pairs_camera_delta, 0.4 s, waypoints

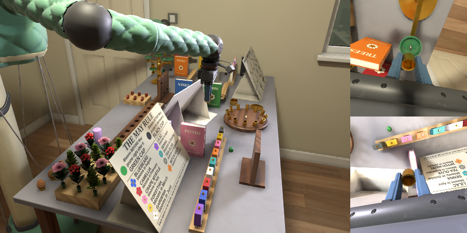R 136 -82 1121, 0 88 47, -29 45 -85, 27. L -80 -500 2126, 0 88 47, -96 -14 26, 27. Base. Camera 750, 0 -88 -47

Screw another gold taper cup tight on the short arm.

R: position x=+0 y=+0 z=+0 rotation rx=-0.2 ry=+0.2 rz=-0.2 grip=-10 | L: position x=-1 y=+7 z=-3 rotation rx=+0.0 ry=+0.2 rz=+0.1 grip=-9 | base forward=+0 left=+0 turn_left=+0.0
